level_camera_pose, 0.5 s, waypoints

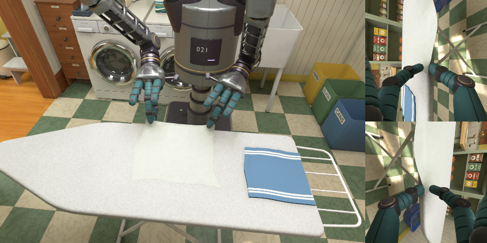R -118 639 673, 6 52 -85, -5 -85 -52, 13, tips 0 -21 232, 37 164 207, 0 21 234, -37 164 207. L 123 638 648, -50 47 -73, 4 85 52, 13, tips 0 22 232, 37 -159 211, 0 -19 234, -37 -160 210. Camera 1534, 1 70 72, 100 -1 0
R471660418506552415495415448013t500500500i500500500m500500500r500500500 L531660412450547427504585552013t500500500i500500500m500500500r500500500

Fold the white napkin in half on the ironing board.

R470659418506554416495416446000t500507500m500492500 L531659412450549428504584554000t500493500i500495496m500508500r500496496
